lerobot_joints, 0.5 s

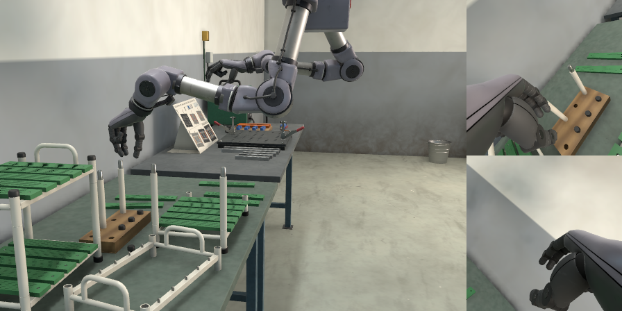R joints -36 26 136 9 -22 9, 394 -283 429, 62 11 -78, 74 24 63, 43, tips 15 18 124, 23 76 125, 5 76 125, -11 40 66, -27 38 59. L joints 5 15 100 28 -69 -20, 508 310 275, 2 -1 -100, -93 37 -2, 30, tips 15 -24 125, 22 -69 126, 5 -69 125, -11 -40 66, -27 -37 59. Torso joints 758. Base. Camera -26 1573 556, 18 -96 -21, -98 -18 0
{"right_j1.pos": -35.6, "right_j2.pos": 26.0, "right_j3.pos": 136.3, "right_j4.pos": 8.7, "right_j5.pos": -21.9, "right_j6.pos": 8.5, "right_grip.pos": 45, "right_thumb_x.pos": 15.1, "right_thumb_y.pos": 17.9, "right_thumb_z.pos": 124.1, "right_index_x.pos": 23.1, "right_index_y.pos": 75.7, "right_index_z.pos": 125.4, "right_middle_x.pos": 5.0, "right_middle_y.pos": 76.1, "right_middle_z.pos": 125.4, "right_ring_x.pos": -11.3, "right_ring_y.pos": 39.9, "right_ring_z.pos": 66.3, "right_little_x.pos": -27.0, "right_little_y.pos": 37.6, "right_little_z.pos": 59.4, "left_j1.pos": 5.3, "left_j2.pos": 14.5, "left_j3.pos": 99.6, "left_j4.pos": 27.7, "left_j5.pos": -68.6, "left_j6.pos": -20.2, "left_grip.pos": 31, "left_thumb_x.pos": 15.0, "left_thumb_y.pos": -24.5, "left_thumb_z.pos": 124.6, "left_index_x.pos": 22.5, "left_index_y.pos": -69.4, "left_index_z.pos": 125.8, "left_middle_x.pos": 5.0, "left_middle_y.pos": -69.0, "left_middle_z.pos": 125.4, "left_ring_x.pos": -11.3, "left_ring_y.pos": -40.2, "left_ring_z.pos": 65.5, "left_little_x.pos": -27.0, "left_little_y.pos": -37.4, "left_little_z.pos": 59.1, "t1.pos": 757.8, "forward.pos": 0.0, "left.pos": 0.0, "turn_left.pos": 0.0}

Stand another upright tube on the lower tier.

{"right_j1.pos": -35.6, "right_j2.pos": 26.1, "right_j3.pos": 136.3, "right_j4.pos": 8.8, "right_j5.pos": -21.8, "right_j6.pos": 8.6, "right_grip.pos": 45, "right_thumb_x.pos": 15.2, "right_thumb_y.pos": 17.7, "right_thumb_z.pos": 124.1, "right_index_x.pos": 23.1, "right_index_y.pos": 76.6, "right_index_z.pos": 125.2, "right_middle_x.pos": 5.0, "right_middle_y.pos": 75.7, "right_middle_z.pos": 125.9, "right_ring_x.pos": -11.3, "right_ring_y.pos": 39.9, "right_ring_z.pos": 66.4, "right_little_x.pos": -27.0, "right_little_y.pos": 37.4, "right_little_z.pos": 59.9, "left_j1.pos": 24.4, "left_j2.pos": 9.3, "left_j3.pos": 69.5, "left_j4.pos": 30.8, "left_j5.pos": -61.8, "left_j6.pos": -38.6, "left_grip.pos": 31, "left_thumb_x.pos": 14.9, "left_thumb_y.pos": -24.7, "left_thumb_z.pos": 124.6, "left_index_x.pos": 22.1, "left_index_y.pos": -69.5, "left_index_z.pos": 125.7, "left_middle_x.pos": 5.0, "left_middle_y.pos": -68.8, "left_middle_z.pos": 125.4, "left_ring_x.pos": -11.4, "left_ring_y.pos": -40.3, "left_ring_z.pos": 65.5, "left_little_x.pos": -27.3, "left_little_y.pos": -37.5, "left_little_z.pos": 58.8, "t1.pos": 757.8, "forward.pos": 0.1, "left.pos": 0.0, "turn_left.pos": 0.0}
